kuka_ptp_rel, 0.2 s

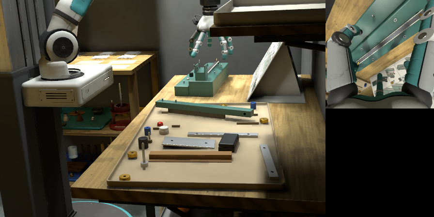R joints -38 29 87 1 65 45, 520 367 129, -2 1 -100, 99 -14 -2, 144, tips 0 -78 147, 113 -37 129, 48 66 147, -47 66 147, -112 -36 130. Torso joints 513. Base. Camera 761 -1383 438, -24 93 -29, 97 23 -6

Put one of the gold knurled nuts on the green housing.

PTP_REL {A1 2.23, A2 -2.47, A3 1.66, A4 0.00, A5 0.57, A6 8.27}
GRIP(129.3)
SET_thumb({thumb_x 0.0, thumb_y 2.8, thumb_z -0.1})
SET_middle({middle_x -3.8, middle_y -5.3, middle_z 0.1})
SET_ring({ring_x 3.8, ring_y -5.3, ring_z 0.1})
